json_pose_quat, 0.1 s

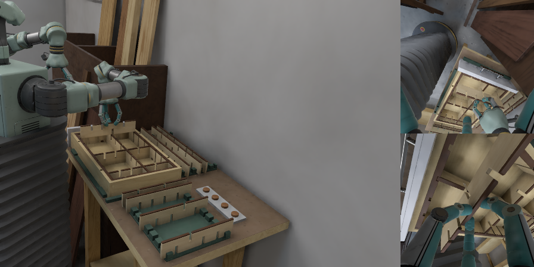R 488 -78 126, -12 -24 -96, -48 -84 27, 21, tips 0 1 142, 21 18 148, -21 18 147. L 423 172 265, 0 -1 -100, 89 45 0, 142, tips 0 109 127, 95 -55 129, -95 -55 129. Base. Camera -713 -1085 715, 85 38 -37, 44 -89 11
{"right": {"position": [0.488, -0.078, 0.126], "rotation": [0.132, 0.958, -0.252, -0.028], "gripper": 0.021, "thumb": [0.000, 0.001, 0.142], "index": [0.021, 0.018, 0.148], "middle": [-0.021, 0.018, 0.147]}, "left": {"position": [0.423, 0.172, 0.265], "rotation": [0.002, 0.525, 0.851, -0.002], "gripper": 0.142, "thumb": [0.000, 0.109, 0.127], "index": [0.095, -0.055, 0.129], "middle": [-0.095, -0.055, 0.129]}, "base": [0.000, 0.000, 0.000]}

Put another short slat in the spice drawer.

{"right": {"position": [0.488, -0.077, 0.126], "rotation": [0.138, 0.957, -0.252, -0.028], "gripper": 0.019, "thumb": [0.000, 0.020, 0.127], "index": [0.016, 0.000, 0.143], "middle": [-0.017, 0.000, 0.142]}, "left": {"index": [0.096, -0.055, 0.128], "middle": [-0.096, -0.055, 0.128]}, "base": [0.000, 0.000, -0.001]}
